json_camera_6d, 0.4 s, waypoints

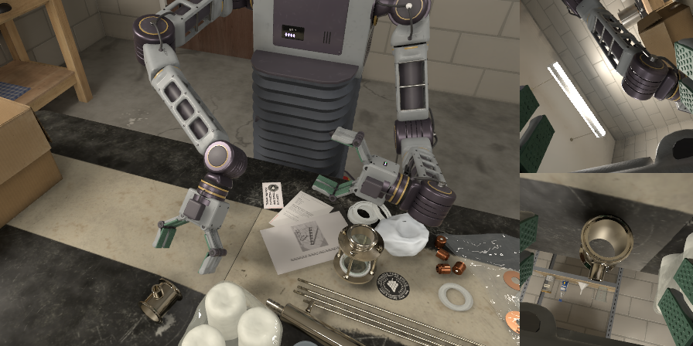R -163 184 839, -40 92 -2, 85 36 -40, 112. L 138 -32 846, -89 -40 21, -24 81 53, 112. Camera 1515, 0 -74 -67
{"right": {"position": [-0.163, 0.184, 0.839], "rotation": [0.359, 0.175, 0.917, 0.846, 0.355, -0.399], "gripper": 0.112}, "left": {"position": [0.138, -0.032, 0.846], "rotation": [0.380, -0.424, 0.822, -0.242, 0.812, 0.531], "gripper": 0.112}}

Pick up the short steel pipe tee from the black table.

{"right": {"position": [-0.188, 0.243, 0.836], "rotation": [0.358, 0.175, 0.917, 0.845, 0.356, -0.398], "gripper": 0.081}, "left": {"position": [0.138, -0.032, 0.846], "rotation": [0.380, -0.424, 0.822, -0.242, 0.812, 0.531], "gripper": 0.112}}
